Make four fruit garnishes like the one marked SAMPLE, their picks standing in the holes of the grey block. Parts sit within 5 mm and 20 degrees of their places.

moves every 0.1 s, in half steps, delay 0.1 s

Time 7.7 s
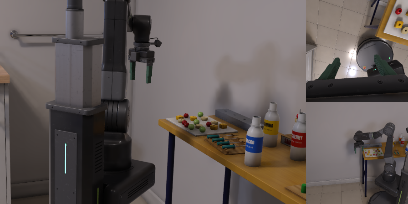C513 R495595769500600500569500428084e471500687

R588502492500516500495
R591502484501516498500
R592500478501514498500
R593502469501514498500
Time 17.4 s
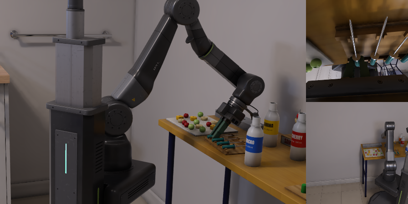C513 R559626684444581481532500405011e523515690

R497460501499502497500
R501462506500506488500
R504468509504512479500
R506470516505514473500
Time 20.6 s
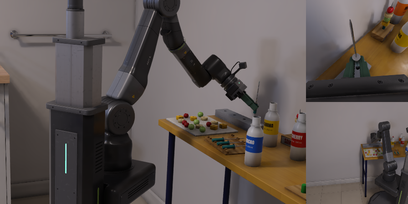C513 R605610726574561472466499406011e509512704

R499536497
R498530499
R498516499
R497508498
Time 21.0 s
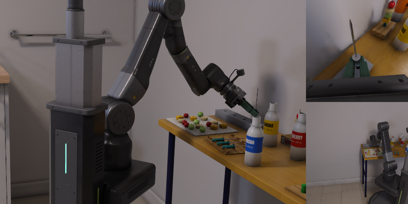C513 R606616726576559472465500406011e513514707

R497506498
R498504499
hold
hold
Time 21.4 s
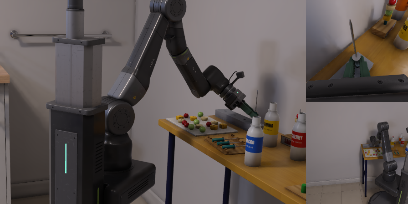C513 R606617726576559472465500406011e514515707

hold
R497500501
R497502501
R497504501
R498504499
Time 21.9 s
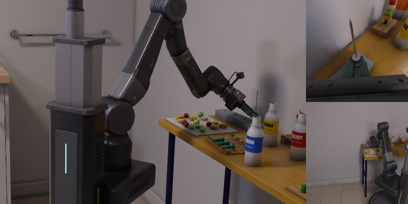C513 R606618726576559472465500406011e514515707

R498504499
R498506499
R498506499
R498506499
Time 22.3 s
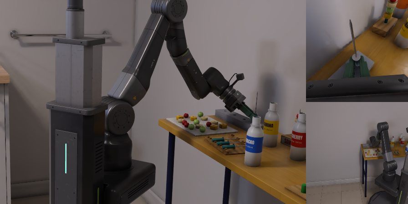C513 R606620726575559472465500406011e515516708

R497504498
R497504498
R498504499
R498504499
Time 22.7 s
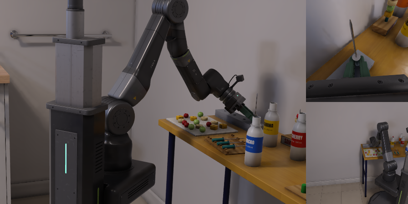C513 R606621726576559472465500406011e516516708

hold
hold
R497498501
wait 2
R498498499
R498498499501500498517
hold
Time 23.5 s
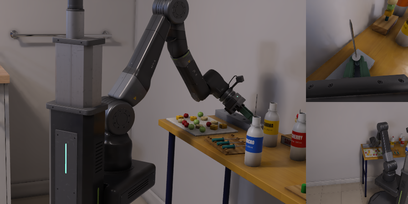C513 R606621726576559472465500406011e516517708

hold
hold
hold
hold
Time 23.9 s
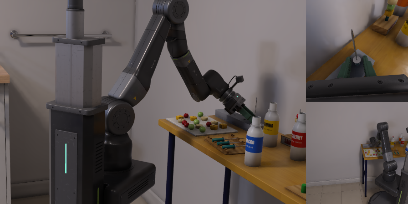C513 R606621726576559472465500406028e516517708

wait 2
R487490506
R475480510
R464472512
R459470509501500503500
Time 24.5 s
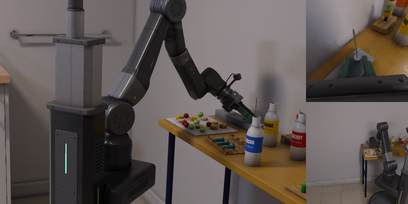C513 R601618728576559472465500406028e512514708

R461472499501496513500
R464478486505494522500
R465482478506492528500
R464482475505490529500
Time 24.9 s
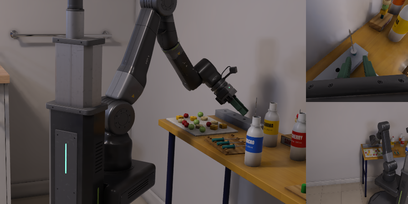C513 R593613726566571478470498405028e502509702

R464482470506490532500
R465482469506490532500
R466484467507490530500
R466486464507492530500
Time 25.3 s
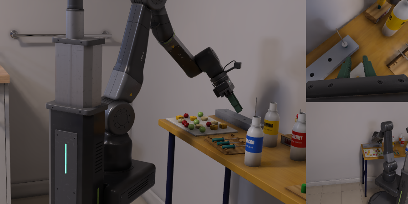C513 R586610719550585486478497402028e494504693

R468486461506492532500
R470488462504490531500
R471490460504490531500
R472490458506490532503
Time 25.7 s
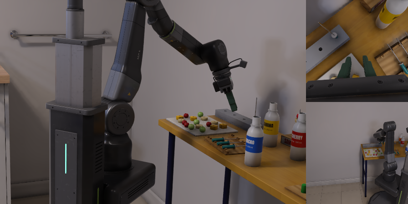C513 R580608712533594492485497401028e490502687

R472492458506490532500
R472492461507490530500
R476494463505490529500
R478496464504490531503
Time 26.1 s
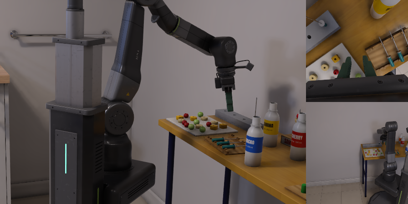C513 R574606702509600499494499400031e491502683

R482500465501488532495
R486502463498486529500
R488508459496486528500
R489510458495484527505
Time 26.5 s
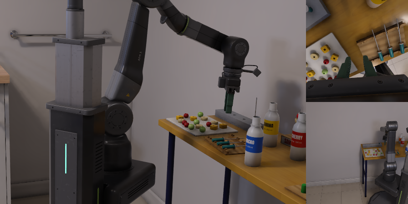C513 R571607694487599498504498400025e498503683

R492514457493484529500
R493516458493484529500
R493520458496486528500
R493520458496486528500
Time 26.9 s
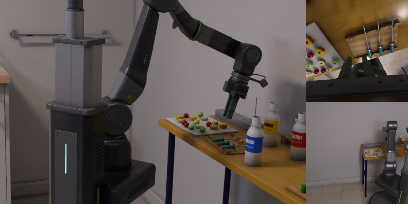C513 R570610686470595493515497401025e509507684

R491522461495484527500
R488522466495484527500
R485522471496484528500
R483524475495486527500
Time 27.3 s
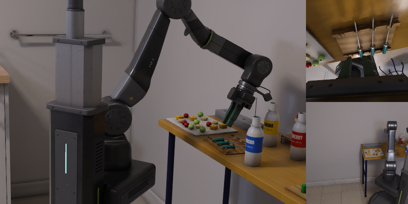C513 R568616678450585485528499404025e520512685

R481528481497490519500
R479530489498494511500
R478534491500496504500
R478538493
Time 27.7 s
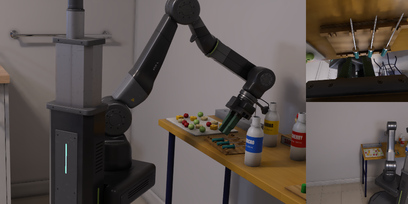C513 R565622676444581481532500405025e525516686

R483528494
R489516498
R494510498
R496508500
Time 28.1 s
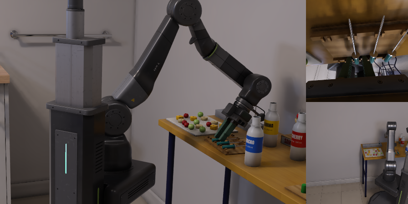C513 R562627675444581481532500405025e527517686

R496504500
hold
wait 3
R496500500500500500492
hold
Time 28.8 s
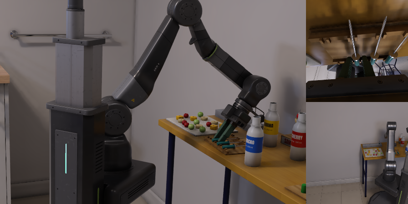C513 R562627675444581481532500405025e527517686

R497498501
R499498502498500499492
hold
R498500499500500500495
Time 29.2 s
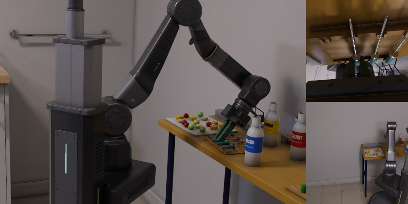C513 R562627675445581481532500405012e526517687

hold
hold
R497498501
hold
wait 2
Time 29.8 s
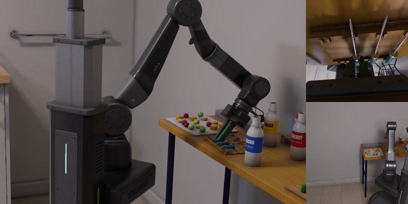C513 R562627675444581481532500405011e526517686

R497488501
R497476501
R498466499
R500462500501500498500
R500462507502506489500
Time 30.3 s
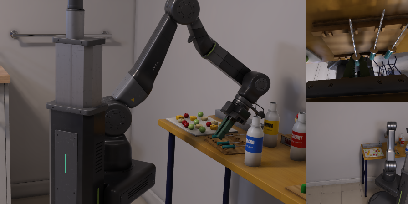C513 R562621675445581481532500405011e523514685

R501466517504512479500
R501470529505514473500
R499472539504514472500
R499472549504512472500
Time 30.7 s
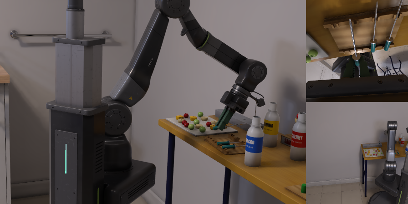C513 R562615680457589487524498403011e511508684

R501472558505512473500
R502474565507514471500
R502476568507514471500
R502478568505514473500
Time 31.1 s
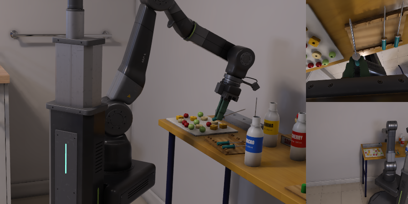C513 R563610692475597494514497401011e498504684

R506482565505514473500
R510486563507514471500
R511490557505514470500
R516494550502512471500
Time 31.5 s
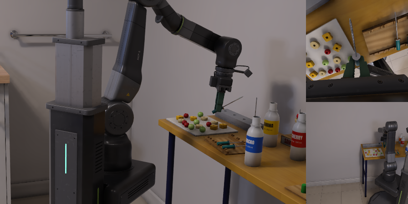C513 R564607706495600499504499400011e490502684

R522498544499510471500
R527500543498508470500
R532498546499508468500
R537498550498508470500
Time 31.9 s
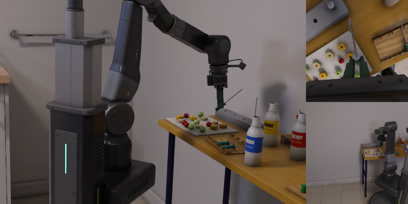C513 R570606716517599497496498400011e487501686

R543500548496508469500
R546502548496508469500
R547502549496508469500
R547502549496508469500
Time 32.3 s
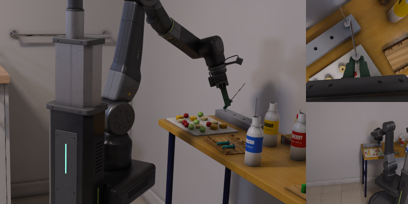C513 R579606726537592493489497401011e491503692

R547502546497508467500
R546502543497508467500
R544502539496508469500
R541504533496508469500
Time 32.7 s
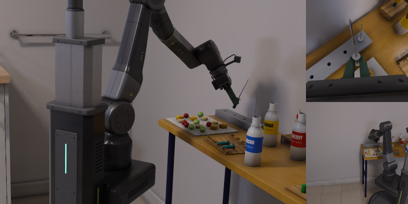C513 R589607736557581487482497402011e497507701

R535504527496508469500
R528504520496508469500
R522504514498506470500
R515508507499506476500
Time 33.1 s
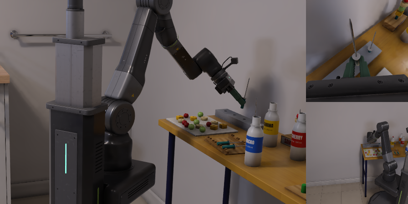C513 R596608742572567481475498403011e503511708

R506516502498504485500
R500528500498502492500
R498536499
R499528497
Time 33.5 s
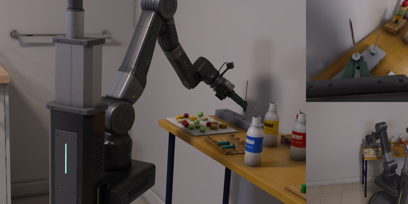C513 R598613743578559478473500404011e507514712

R499518497
R497510498
R497506501
R498502499
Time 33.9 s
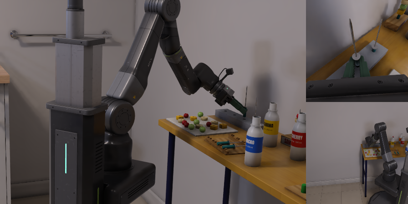C513 R598617743578559478473500404011e509515713

R498500499
hold
hold
R498500499
R501500498
